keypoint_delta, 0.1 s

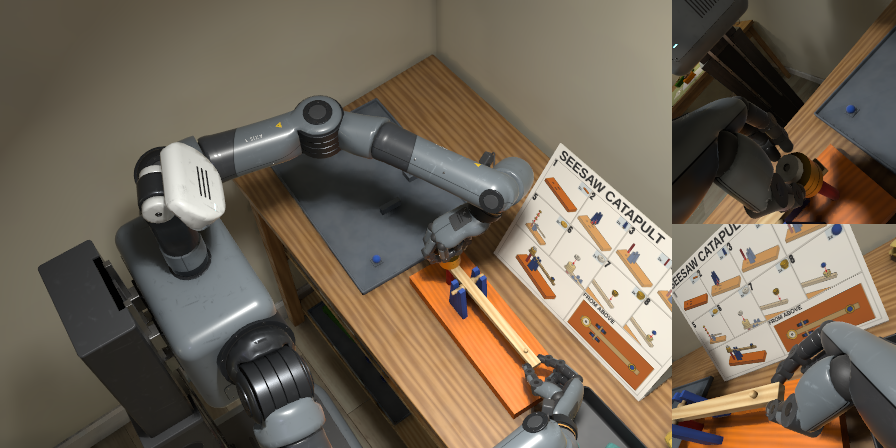R 219 1448 620, -47 37 80, 88 23 41, 7, tips 17 28 123, 24 58 125, 6 45 63, -14 43 56. L 74 1394 851, 0 100 0, 96 0 29, 36, tips 17 -20 124, 26 -73 124, 6 -73 125, -13 -41 63. Camera 1562, -9 83 55, 99 11 0

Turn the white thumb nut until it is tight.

R500500500506501503494498497t504516495i499485494m500500500r500500500 L500500501503499505497499496t500501500i500499500m500500500r500501503
